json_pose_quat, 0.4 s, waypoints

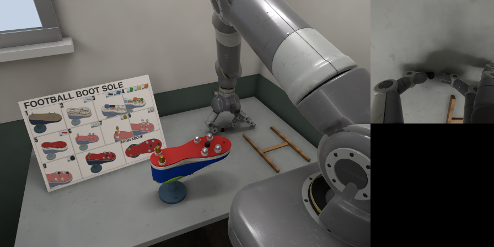R 656 -110 7, 0 0 -100, -1 -100 0, 23, tips 0 -24 158, 30 122 159, 0 22 161, -30 124 157. Base. Camera -78 331 656, 76 -28 -59, -36 -93 -2
{"arm": {"position": [0.656, -0.110, 0.007], "rotation": [0.000, -1.000, 0.003, 0.000], "gripper": 0.023, "thumb": [0.000, -0.024, 0.158], "index": [0.030, 0.122, 0.159], "middle": [0.000, 0.022, 0.161], "ring": [-0.030, 0.124, 0.157]}, "base": [0.000, 0.000, 0.000]}

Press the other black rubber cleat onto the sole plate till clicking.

{"arm": {"position": [0.657, -0.109, 0.007], "gripper": 0.010, "thumb": [0.000, -0.018, 0.158], "index": [0.030, 0.125, 0.157], "middle": [0.000, 0.014, 0.161]}}
